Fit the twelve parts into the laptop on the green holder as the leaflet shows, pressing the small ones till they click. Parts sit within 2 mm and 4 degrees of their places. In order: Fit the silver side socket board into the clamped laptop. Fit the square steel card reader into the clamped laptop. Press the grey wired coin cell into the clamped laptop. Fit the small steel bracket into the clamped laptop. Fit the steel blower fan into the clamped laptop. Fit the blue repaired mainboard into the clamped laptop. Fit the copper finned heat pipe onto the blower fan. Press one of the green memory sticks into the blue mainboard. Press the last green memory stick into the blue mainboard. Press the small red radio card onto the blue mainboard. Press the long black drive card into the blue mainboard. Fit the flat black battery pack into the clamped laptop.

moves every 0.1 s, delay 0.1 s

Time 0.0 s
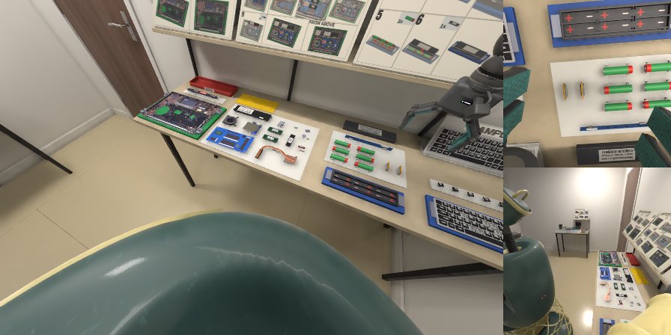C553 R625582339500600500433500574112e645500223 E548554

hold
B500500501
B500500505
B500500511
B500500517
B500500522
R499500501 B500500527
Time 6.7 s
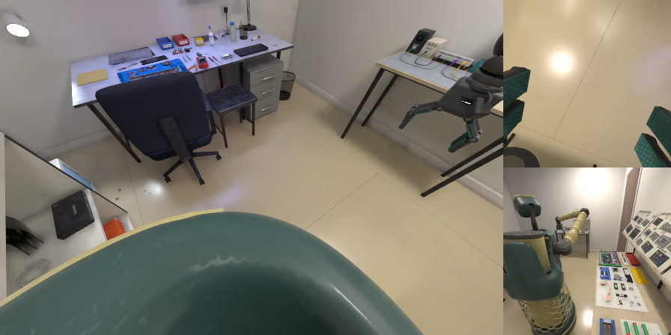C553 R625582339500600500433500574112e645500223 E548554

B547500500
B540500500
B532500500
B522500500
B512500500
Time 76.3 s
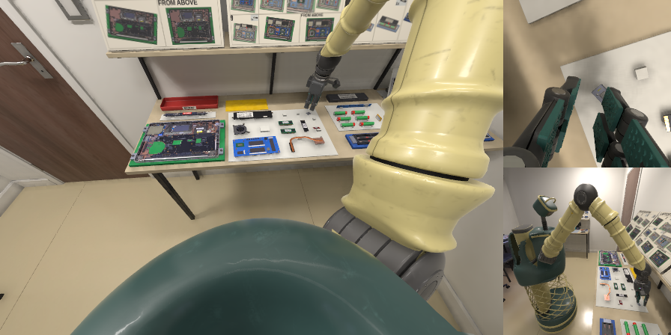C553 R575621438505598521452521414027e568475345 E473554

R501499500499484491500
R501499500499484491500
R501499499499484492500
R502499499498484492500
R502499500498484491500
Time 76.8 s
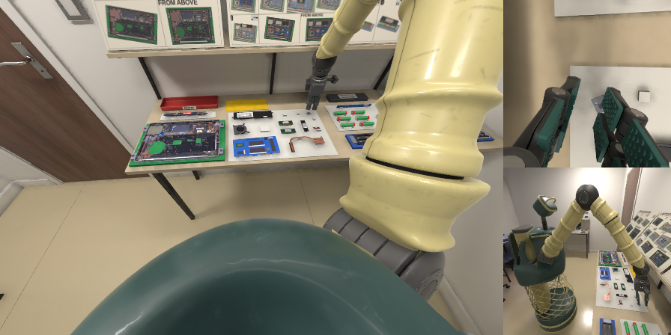C553 R576621438514597522484524404027e563475346 E473554

R500499501497485491500
R500500500497485492500
R502500500497484492500
R503500500497484492500
R501500500496485492500
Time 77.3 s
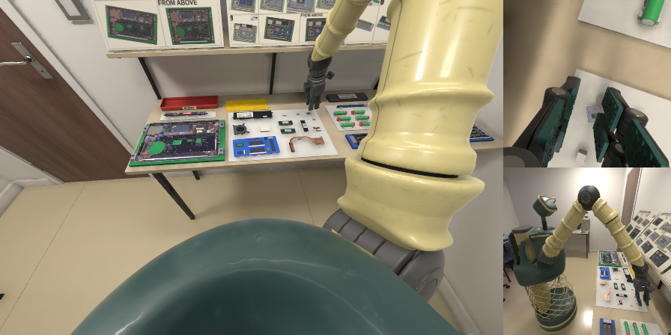C553 R576621438522595522516518403027e558475347 E473554

R501499499496485492500
R501499500496485492500
R502500500496486493500
R501500500496488494500
R501500500496490495500
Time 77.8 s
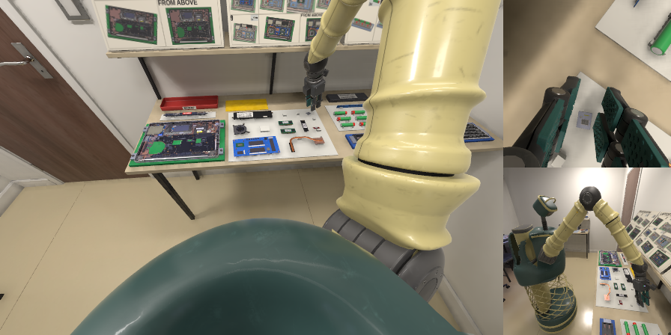C553 R577621438529593522544507410027e555475348 E473554

R501500500497493497500
R501501500
R501501499500499499500
hold
hold
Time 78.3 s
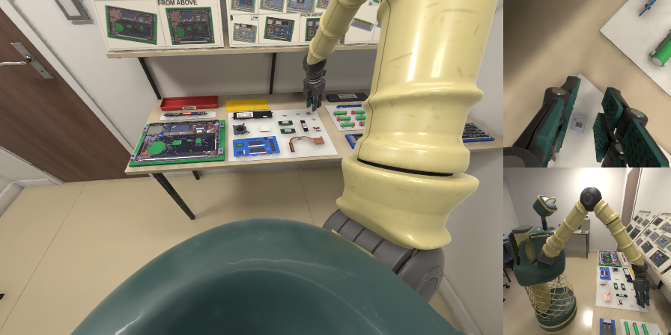C553 R578622438532593521552502415027e554476349 E473554

hold
hold
hold
R496498499
R492498497499500499500
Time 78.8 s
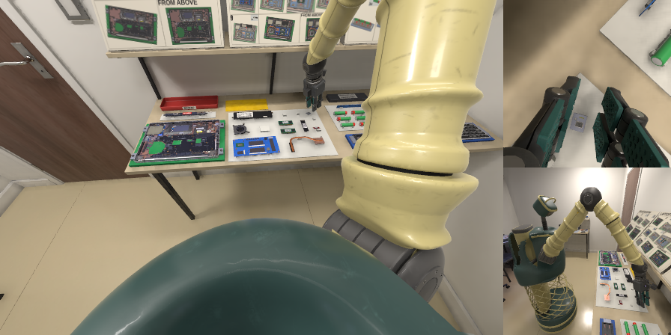C553 R578622438532592521552502415027e554476349 E473554

R491499496
R492501497498500499500
R495500498
hold
hold
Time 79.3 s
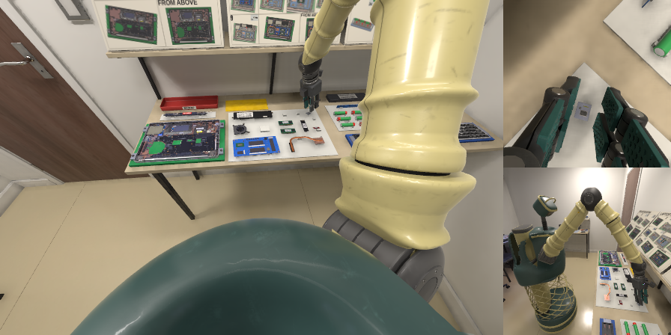C554 R574622437533593519552499414027e551476349 E473554

R500500500499500501500
R500502500499500503500
R501505500498500504500
R501506499498500504500
R500508500
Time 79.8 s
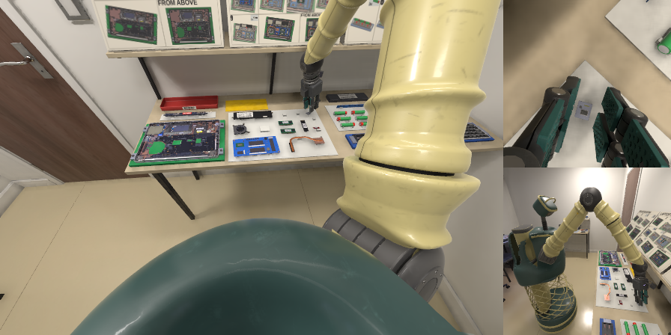C553 R575623437529594517552499415027e556477349 E473554

R500510500499500502500
R501509500
R502507500499500500500
R501504500
R499502500
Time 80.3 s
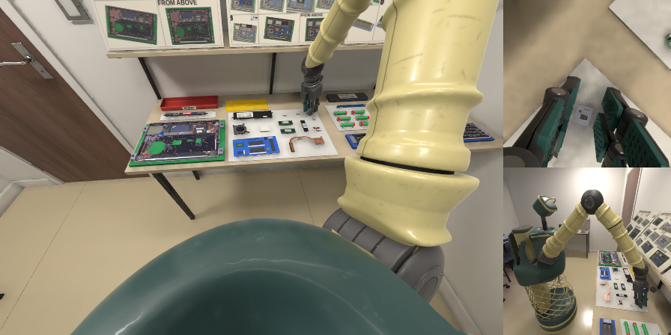C553 R575628437527595515552499415027e560480352 E473554

hold
hold
R499500500499500500482
hold
hold
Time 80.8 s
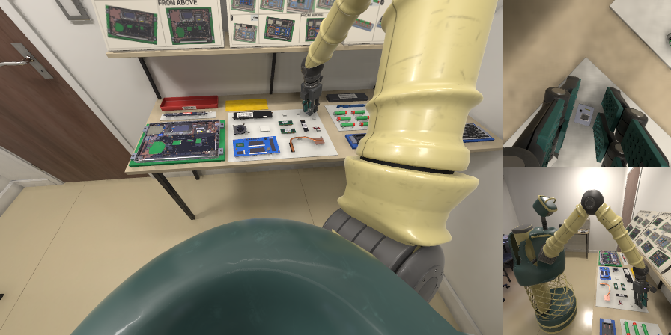C553 R575628437527595514552498415022e561480352 E473554

hold
hold
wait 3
R500498500501500500500
R500496500
R500493499502500500500
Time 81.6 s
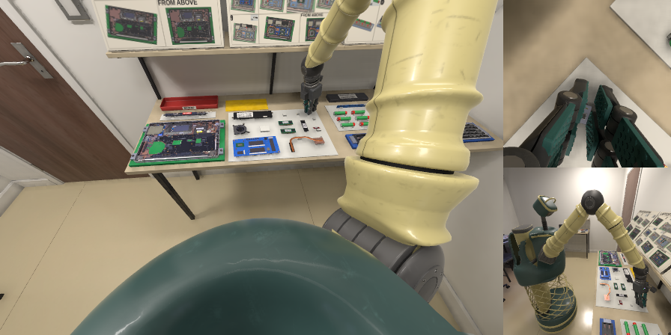C553 R575627437527595515552499415009e561480352 E473554

R499491498503500500500
R499500499500500500500
R500504500
hold
hold
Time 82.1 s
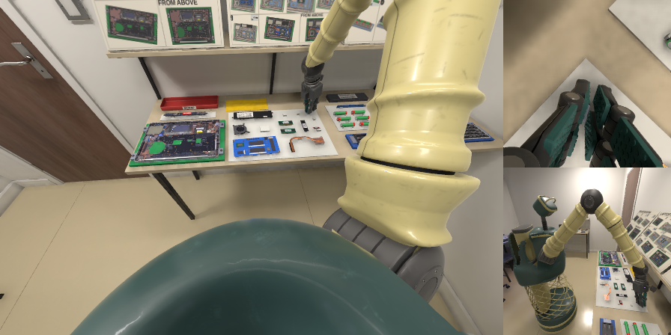C554 R575627437527595516552499415008e560479351 E473554

hold
R499497499
R500498500501500500500
R500497499
R499495498501501500533
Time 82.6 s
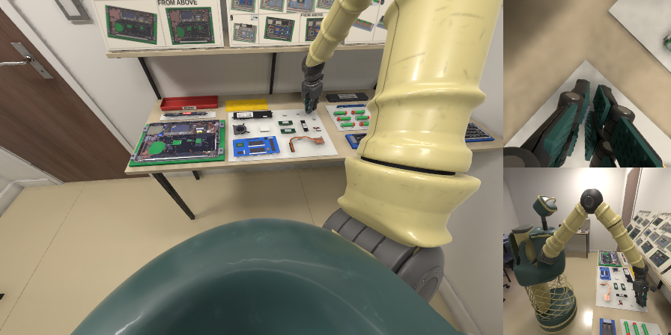C554 R575626437527595517552500415008e560479351 E473554

R499495499502503501500
R500496500503506503500
R500497500504510504500
R500497500504512505500
R499497500504514506500
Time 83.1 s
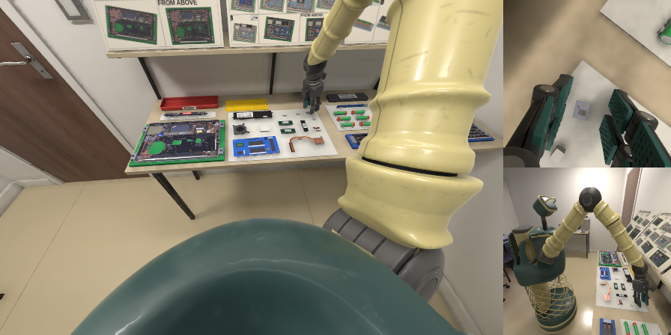C553 R575624437524595518542507409041e560477349 E473554

R500497500504516507500
R500497500504516508500
R499497500504516508500
R498498500504516508500
R498498500503516508500
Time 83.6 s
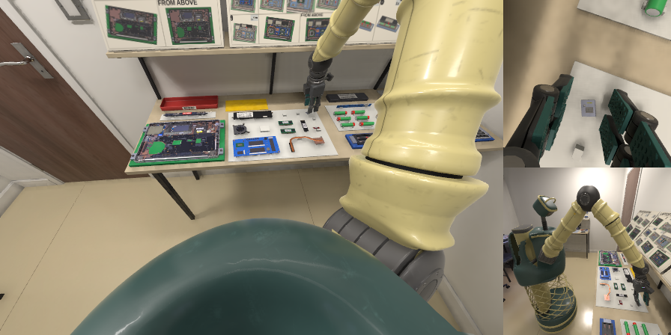C553 R575623437517597519512518402041e563476347 E473554

R499498500503516508500
R499497500503516508500
R499498500502516507500
R499498500501516508500
R498499500501516508500
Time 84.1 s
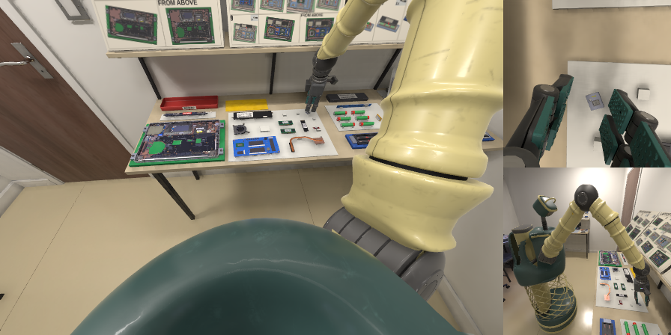C553 R574622438509598520479522405041e567475346 E473554

R499499500501516508500
R498499500501516508500
R498499500501516508500
R498499500500516507500
R498499500500516507500
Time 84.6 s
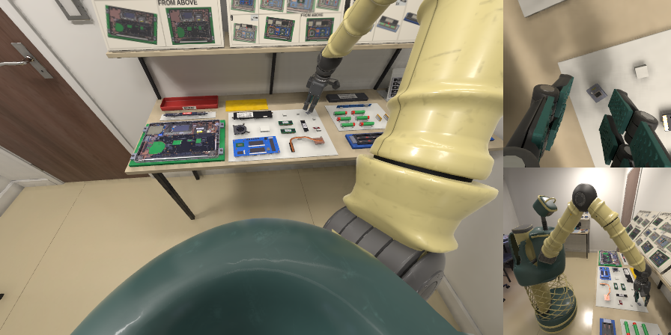C553 R574622438500598521448518416041e572476345 E473554

R497499500500516507500
R498499500499517508500
R498499501499516507500
R498500501499515506500
R498499500499513505500
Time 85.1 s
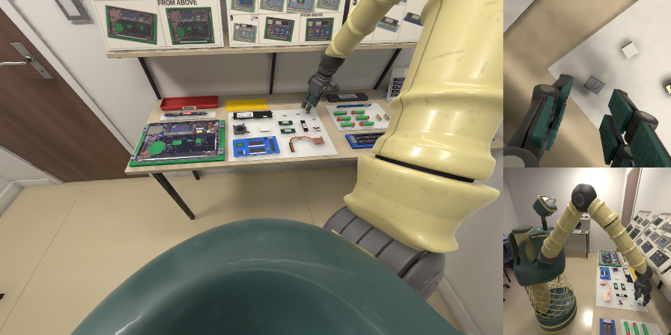C553 R573622438494598520424508436041e574476345 E473554

R499499500499511504500
R499500500499507503500
R498501500500504502500
hold
hold
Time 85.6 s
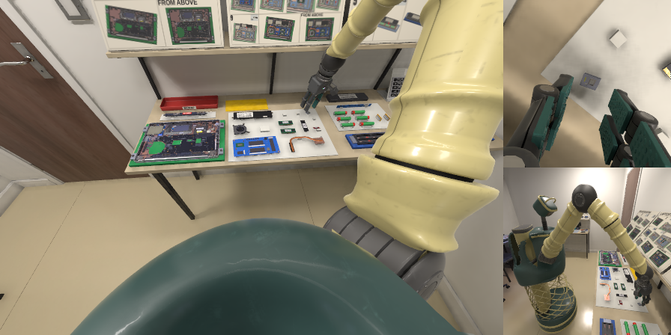C554 R572622438491597520415503448041e575477345 E473554

hold
hold
R500501501500501500500
R501503501500503501500
R501505502501503502500
R501506503501503502500
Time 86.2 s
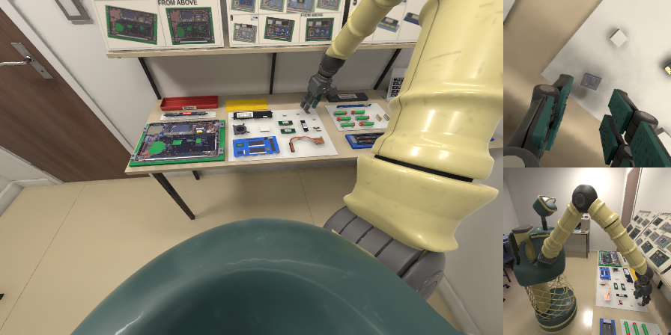C553 R572623439491597521414502449041e575477346 E473554

R500508502
R499509501501501500500
R499508501
R499505500
R499503500
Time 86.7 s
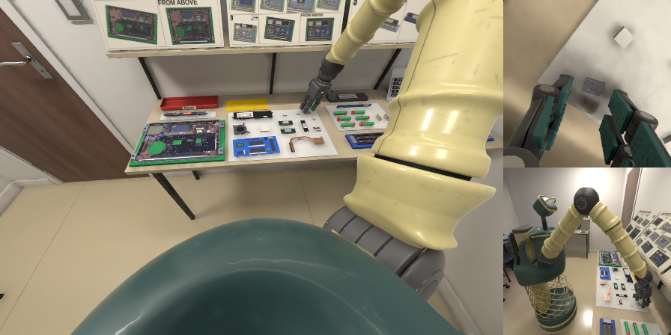C553 R572627440490597522412502452041e577480348 E473554

hold
R500500499
hold
hold
hold
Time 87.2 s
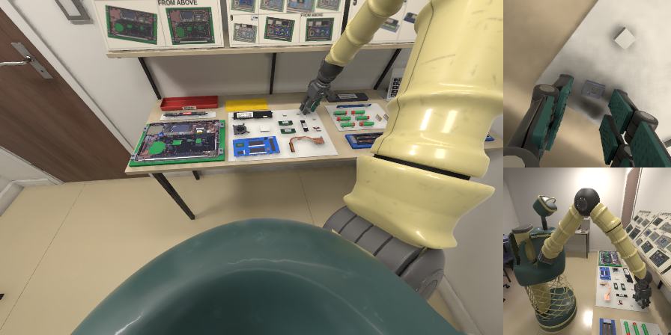C553 R572628440489597522412501452041e577480349 E473554

R500500499
R501501498
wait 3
R499501500
R498500500
hold
R498501500
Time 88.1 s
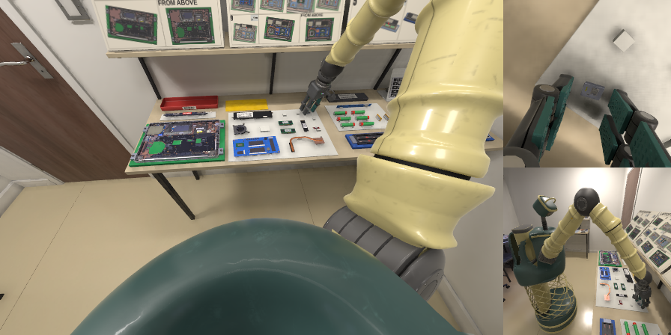C553 R572628440489597522412501452041e577480349 E473554

R499501500500500500471
hold
hold
hold
hold
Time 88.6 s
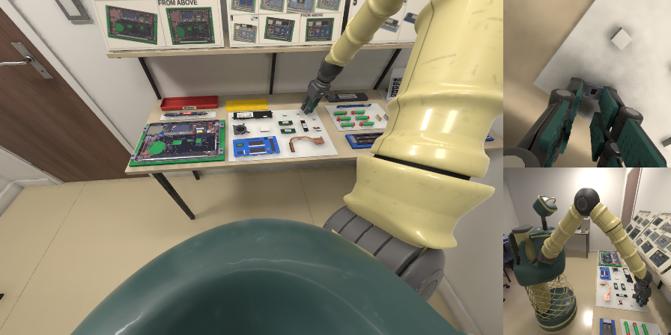C553 R572628440489597522412501452020e577481349 E473554

hold
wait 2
R500495500
R499490499
R493484496500502500500
R486482492500504500500
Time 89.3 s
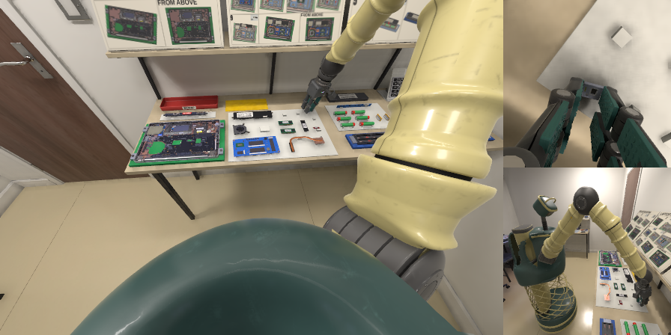C554 R572626439489597522412501452020e577479347 E473554

R476484487500506500500
R468488482499507501500
R461491479499508501500
R457493478499509501500
R456495477499510501500
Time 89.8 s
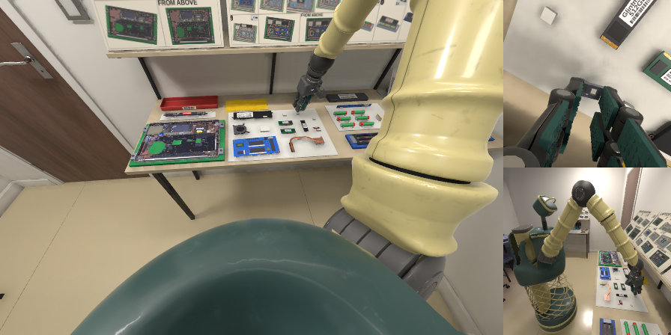C553 R556619431491597523407500464020e563471341 E473554

R456497477500510501500
R455499476500509501500
R455500476499509501500e452493487
R455501477499510501500e451495487
R457503478499510501500
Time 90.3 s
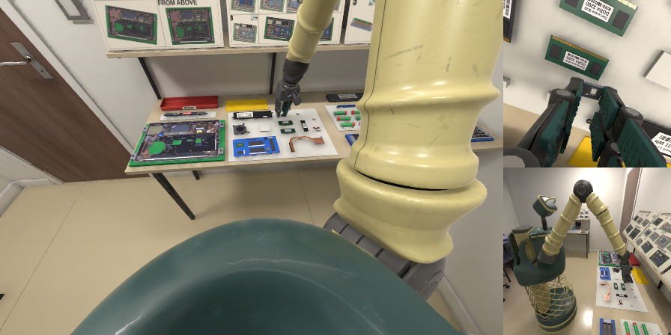C553 R532618418494597524402499482020e538465335 E473554

R464505480500508501500
R471507483500506501500
R480508490500504501500
R487509494499502501500
R494509498
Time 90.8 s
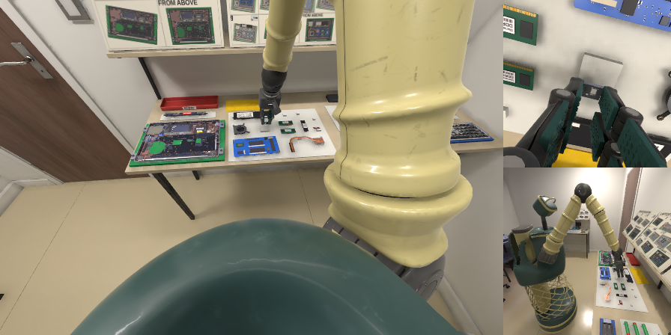C553 R516621410496597524400498494020e520465330 E473554

R498507501500501500500
R499506501
R499506501
R500505501
hold
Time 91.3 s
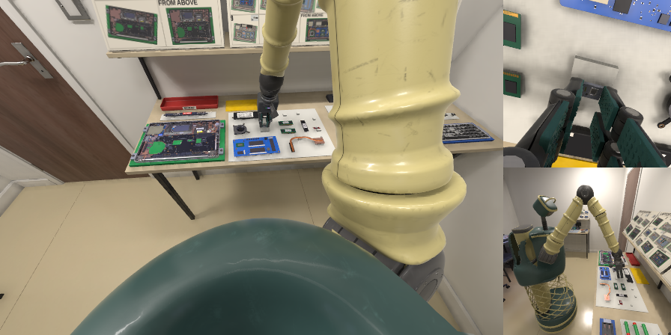C553 R515625410497597524400498496020e519467333 E473554

hold
R500500499500500500515
R500500500500500500507
hold
hold
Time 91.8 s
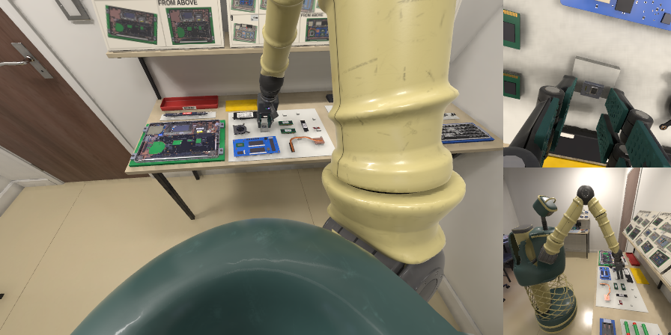C553 R515626410496597524400497496030e519467334 E473554

hold
hold
R500496500
R500492500500499500500
R499492499500496500500
R499495499499493500510
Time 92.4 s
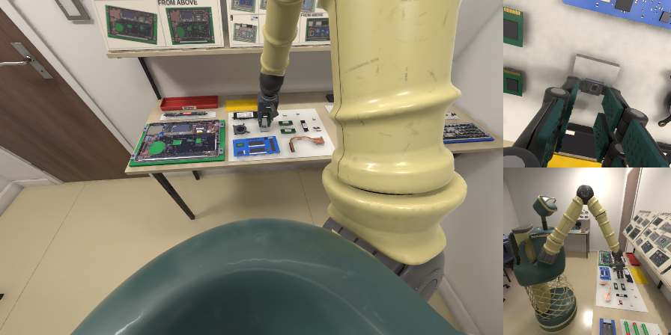C553 R515624411496597524400497495027e519466332 E473554

R499498499499490500500
R499498499498486500500
R499498499498484499500
R500498500498483499500
R499499500498482500500
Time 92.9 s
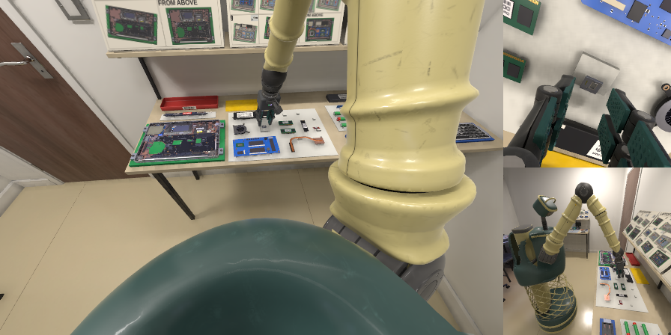C553 R514622410492598520403498474037e527465333 E473554

R499499499498482500500
R499498499498482500500
R498498499497483500500
R498499499497483500500
R499500499498482500500
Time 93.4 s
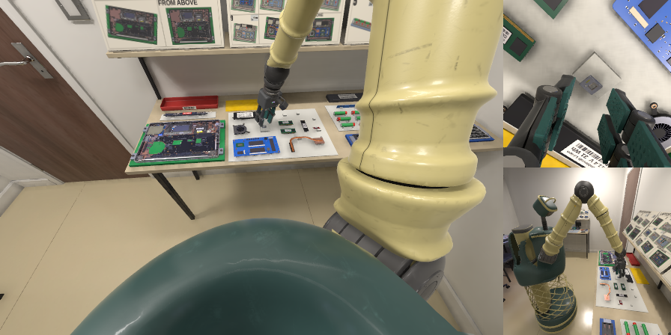C553 R514622410487598513417496444037e540466337 E473554

R498499499498482500500
R498499499498483499500
R498499499498483499500e510504505
R498499499498482500500
R498499499498482500500
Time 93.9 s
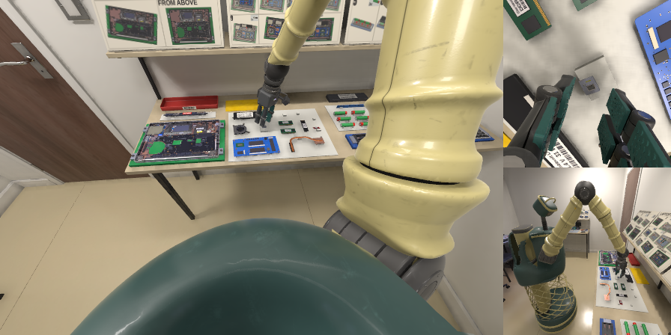C553 R513622409485599504440494420037e548468340 E473554

R498500499497483500500
R498500499497483499500
R498500499498483499500
R498500499498482500500
R498500499498482500500
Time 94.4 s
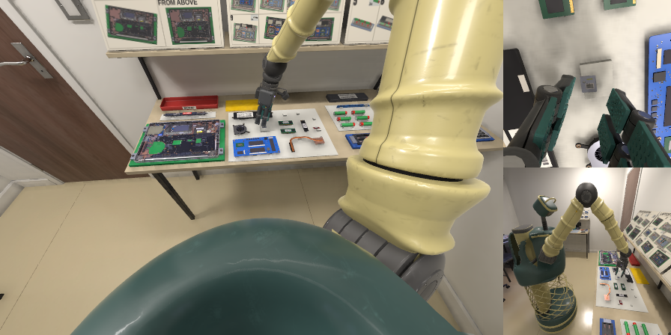C553 R512621409486599495469491405037e555471343 E473554

R498500500498483500500
R498500499498484500500
R498500499498486500500
R499500499498489499500
R498501499499493499500
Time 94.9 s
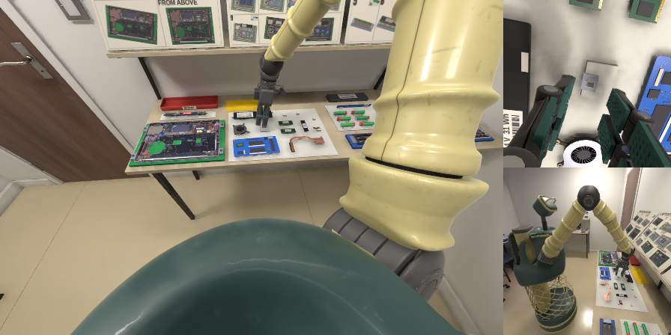C553 R511622409489599487500487401037e560475347 E473554

R498501499500496500500
R499500499500498500500
hold
hold
R499500500500500499500
